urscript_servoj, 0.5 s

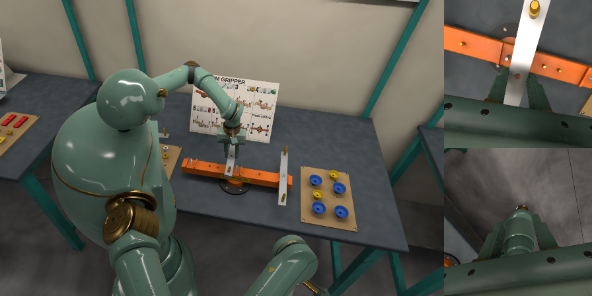R joints 129 78 -120 115 -118 110 -147, 388 -401 242, 0 0 -100, -56 -83 0, 45. L joints 88 48 -89 120 114 -97 -9, 401 160 160, 1 -13 -99, -94 35 -6, 30. Torso joints 379. Base. Camera 178 -597 1019, 16 67 -72, 98 -20 3
servoj([2.2527, 1.3654, -2.0960, 2.0064, -2.0645, 1.9141, -2.5603]) # right
rq_move(151) # right
servoj([1.5327, 0.8311, -1.5616, 2.0907, 1.9921, -1.6876, -0.1587]) # left
rq_move(185) # left
set_torso([0.379])
set_base([0.000, 0.000, 0.0000])

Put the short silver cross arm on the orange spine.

servoj([2.2523, 1.3671, -2.0961, 2.0053, -2.0635, 1.9129, -2.5621]) # right
servoj([1.5048, 0.7445, -1.5580, 2.0013, 1.9696, -1.6729, -0.2079]) # left
rq_move(213) # left
set_base([0.000, 0.000, 0.0004])
